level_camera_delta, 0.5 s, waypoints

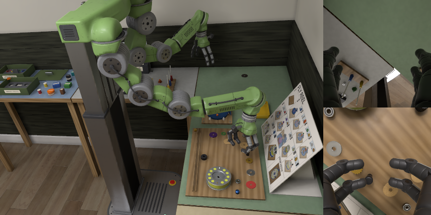R 239 982 1008, -22 96 -14, -59 -2 81, 38, tips 18 -27 130, 18 27 131, -18 27 131, -18 -27 130. L 146 862 1670, 0 100 0, 54 0 -84, 126, tips 18 74 147, 18 -74 147, -18 -74 147, -18 74 147. Base. Camera 1041, -7 58 81, 99 12 0

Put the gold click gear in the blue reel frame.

R520518450497493502499t500500500i500500500m500499500r500500500 L500500500500500500500 B500500500
